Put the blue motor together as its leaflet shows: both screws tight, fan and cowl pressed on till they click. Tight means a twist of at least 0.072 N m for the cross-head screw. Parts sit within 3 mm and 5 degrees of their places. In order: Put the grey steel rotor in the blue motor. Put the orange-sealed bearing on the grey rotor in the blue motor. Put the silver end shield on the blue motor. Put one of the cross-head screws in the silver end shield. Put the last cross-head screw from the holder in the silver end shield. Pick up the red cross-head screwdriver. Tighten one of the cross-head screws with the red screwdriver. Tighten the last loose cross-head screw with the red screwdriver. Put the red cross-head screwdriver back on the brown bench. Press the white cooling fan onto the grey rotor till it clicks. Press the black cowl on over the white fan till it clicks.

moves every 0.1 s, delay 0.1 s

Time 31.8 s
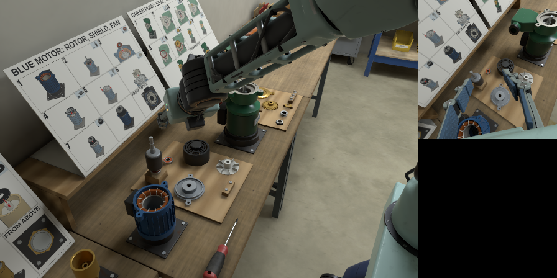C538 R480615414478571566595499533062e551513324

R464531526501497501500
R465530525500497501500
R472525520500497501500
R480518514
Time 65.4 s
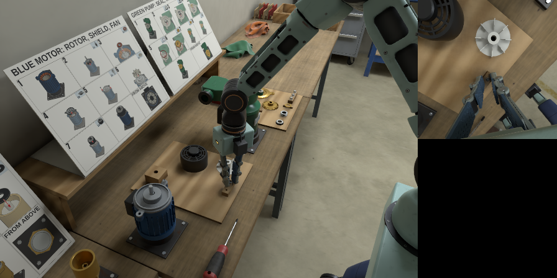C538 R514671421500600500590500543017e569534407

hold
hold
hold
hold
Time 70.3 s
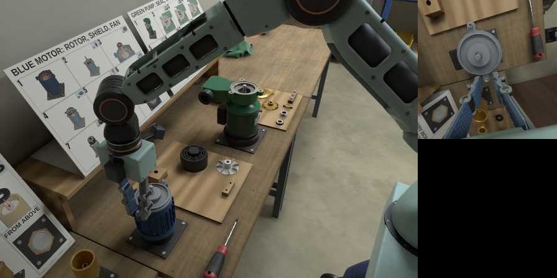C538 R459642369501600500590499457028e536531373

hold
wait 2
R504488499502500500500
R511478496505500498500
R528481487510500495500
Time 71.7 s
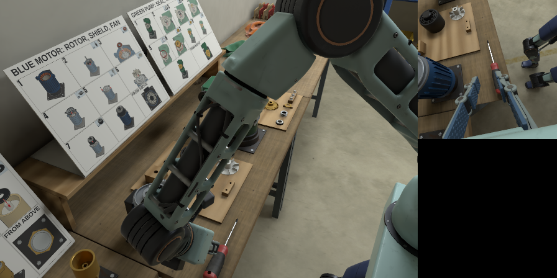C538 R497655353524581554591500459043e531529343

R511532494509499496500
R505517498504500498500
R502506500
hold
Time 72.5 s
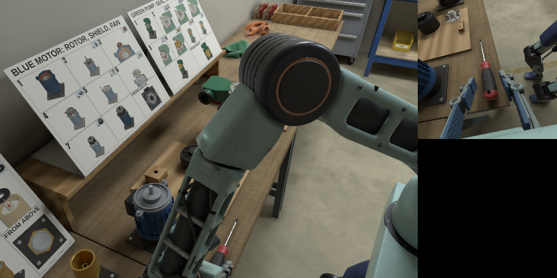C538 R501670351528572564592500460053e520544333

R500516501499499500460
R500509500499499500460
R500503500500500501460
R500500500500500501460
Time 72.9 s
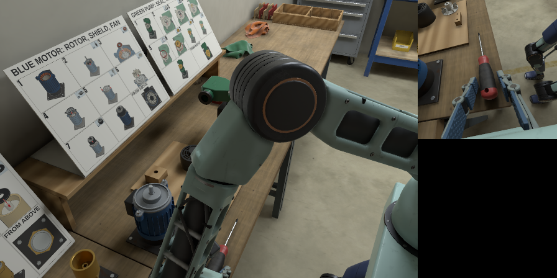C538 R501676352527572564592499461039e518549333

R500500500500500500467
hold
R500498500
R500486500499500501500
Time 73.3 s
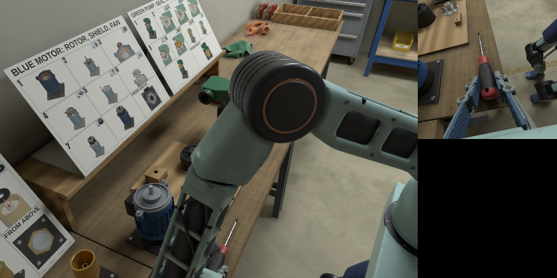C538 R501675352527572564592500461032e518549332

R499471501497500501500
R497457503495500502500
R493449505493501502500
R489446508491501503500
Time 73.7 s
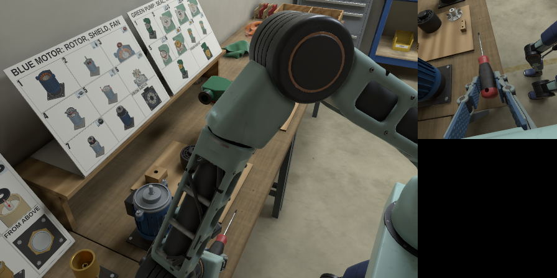C538 R500661353525577559592500461032e524538336

R484447512490501504500
R479450516490501504500
R474453520490501504500
R469460524489501505500
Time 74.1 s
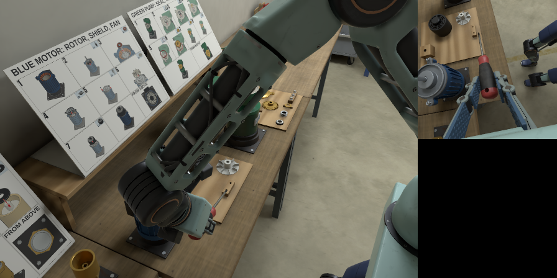C538 R492639358520586546592500460032e539521346

R464465527488501505500
R461471530488501506500
R459478532489501506500
R457487533489500506500
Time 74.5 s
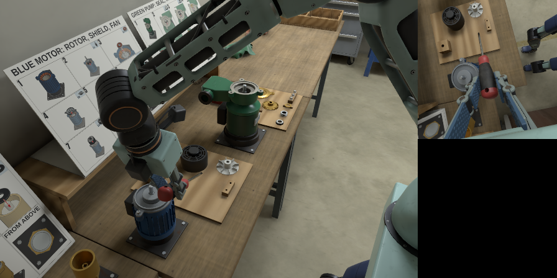C538 R476624370514595529591499458032e545518357

R454493534489500506500
R455502535490501506500
R456510534490501506500
R459520531491500505500
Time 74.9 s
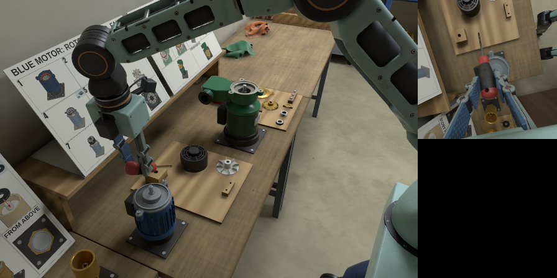C538 R454623386506599509590499457032e535532372

R464527527493500505500
R474529518495501504500
R484525511497501503500
R493514504499500502500
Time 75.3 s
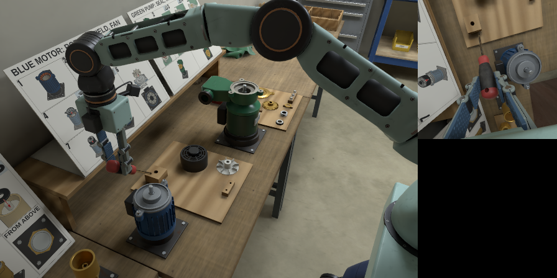C538 R443635395501600500590499457032e527549378

R498505500
R500500499
hold
R500501500
R502506502
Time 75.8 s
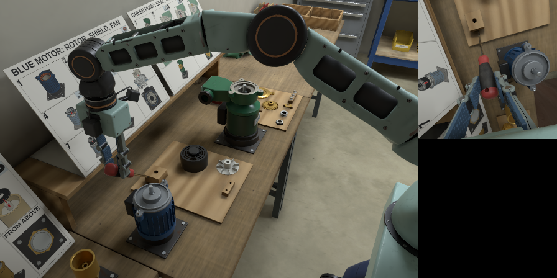C538 R442636396500600500590500457032e527549379

R503513505
R503515506
R502512505
R503507505
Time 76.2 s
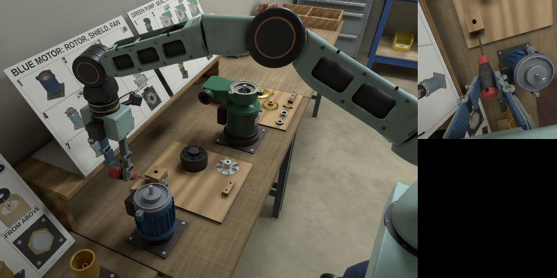C538 R443640397500600500590500457032e527550380

R504502508
R506494514
R510487521
R513483527
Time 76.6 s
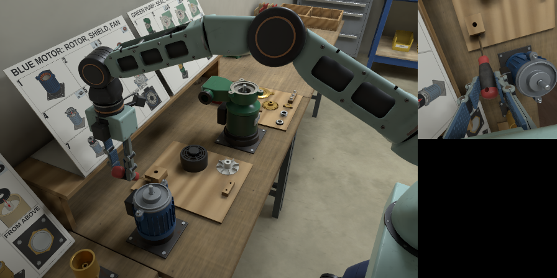C538 R445641402500600499590500457032e529549383

R514483529e512494514
R515486532
R515490533
R516494532
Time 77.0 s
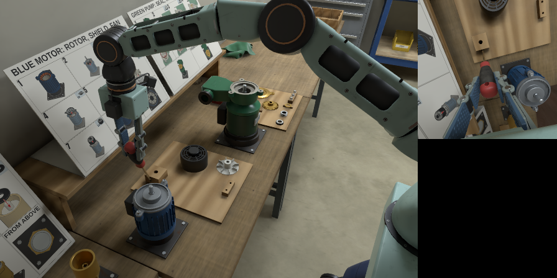C538 R451634415499600499590500457031e534547389

R513497526
R508498516
R503498505
R498498495
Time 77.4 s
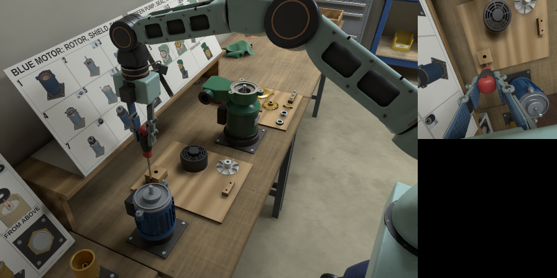C538 R455633424499600498590500457031e536547392

R495497490
R495499490
R498503495
R499510499
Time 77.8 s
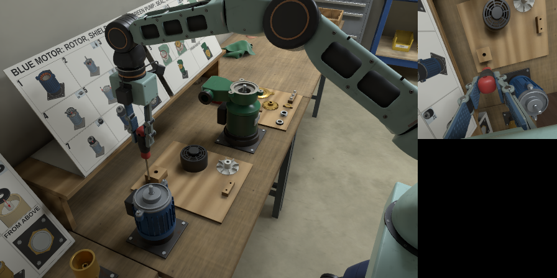C538 R454632421500600500590500457030e535547390

R500515500
R500512500
hold
hold
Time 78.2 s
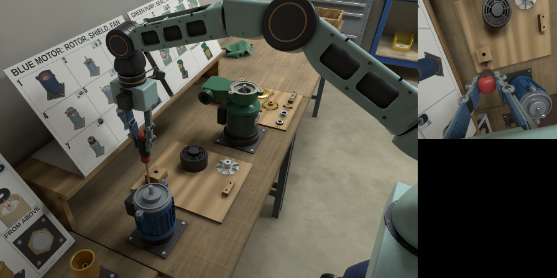C538 R454636420500600500590500457031e535548391

R500492500
R500481500
R500481500
hold
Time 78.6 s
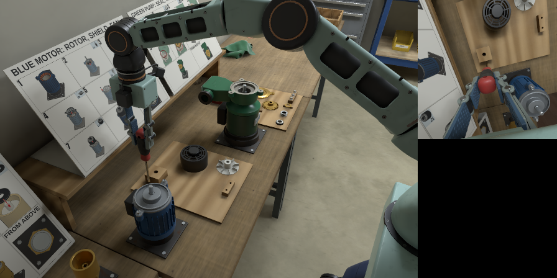C538 R454632421500600500590500457030e535547390

hold
hold
R500488497500494500500
R501475493500486500500
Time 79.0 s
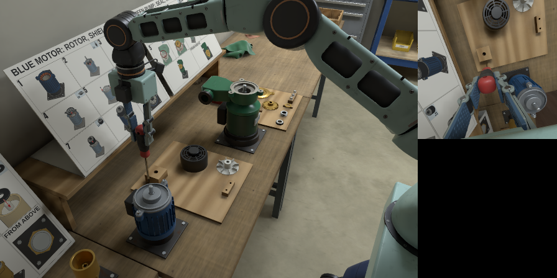C538 R454630420500600500591500458030e535546390

R502462487500476500500
R503456480500467500500
R502453472500459500500
R503455466500453499500
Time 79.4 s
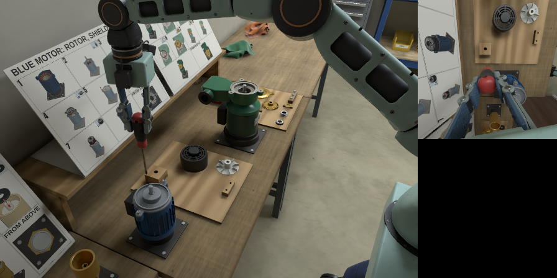C538 R455616415500600500599500490030e538540388

R504461460500450499500
R504467455500449499500
R505474450500449500500
R505482448499452500500
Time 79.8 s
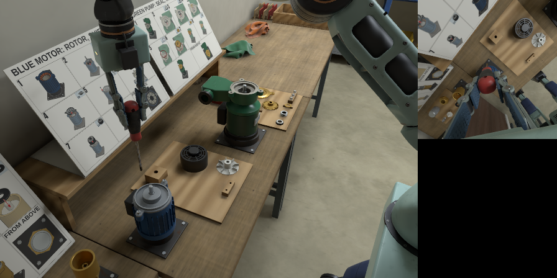C538 R456598398500600500580500560030e543530382

R505494447499456499500e508490493
R505504450500461499500e505494496
R504514461499470500500e503497498
R502517475499481500500e501499500
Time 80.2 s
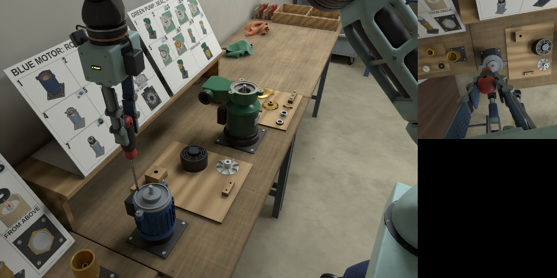C538 R459596373500600501519499598030e547524378

R501512489499491500500
hold
hold
hold
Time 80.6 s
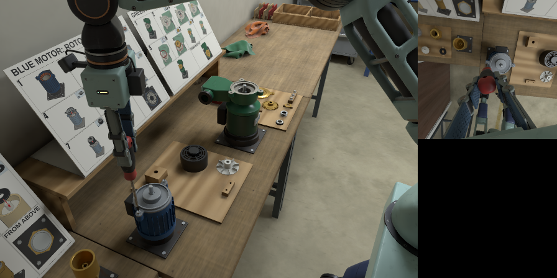C538 R459600369500600500507500600030e547524378

R500502501
R500504501
R500506501
R500506501500504500500
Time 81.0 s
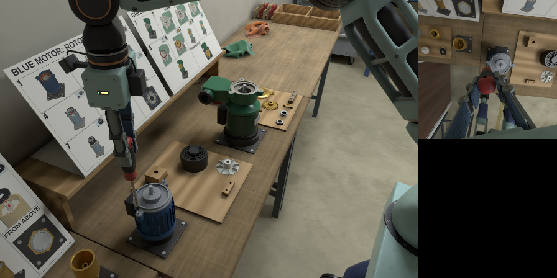C538 R459601369500600500507500600030e547525379

R501505500500525500500
R501505499500548500500
R501505499500558500500
R500505499500560499500
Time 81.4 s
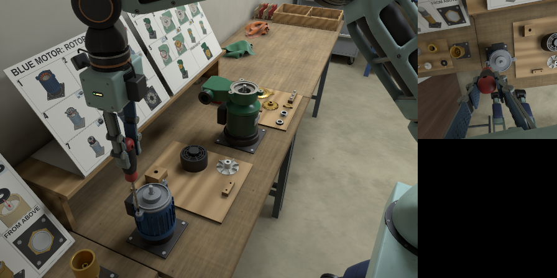C538 R460602369499600499542501591030e547523377

R500505499499560499500
R500505499500560499500
R500505499500561499500
R500505499500560499500
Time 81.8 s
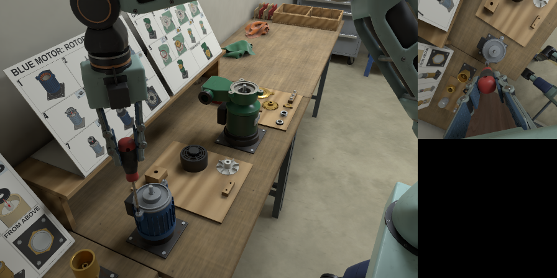C538 R460602369499600500599501513030e547520369

R500505500499560499500
R500505500499560499500
R500505499500560499500
R500504499500561499500
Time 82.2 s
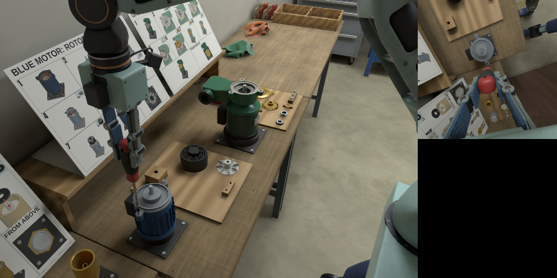C538 R459602369499600499572500430030e546518363

R500504500500560499500
R499504500499560499500
R499504500499560499500
R500504500500560499500
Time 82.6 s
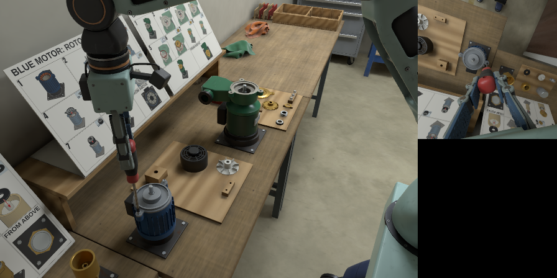C538 R459602369499600500501500400030e545517360

R500504500500560500500
R500504500499560500500
R500504501499560500500
R500504500499561499500
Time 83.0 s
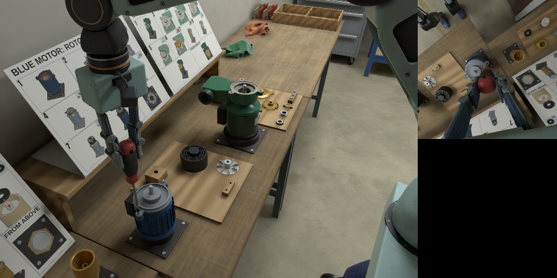C538 R459602369499600499416499446030e544517354

R500504500500561499500
R500503500500561500500
R501503500500560500500e498501493
R500503501499560500500
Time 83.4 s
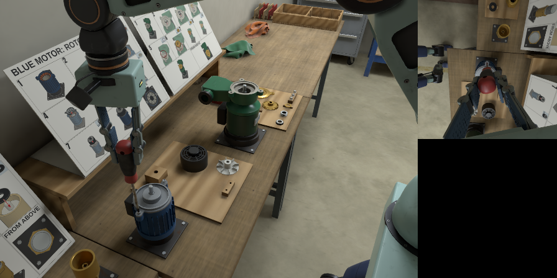C538 R459602369500600500402500522030e543517350

R500503501499561500500
R501503500500560500500
R501503499500560500500
R501503500500556500500
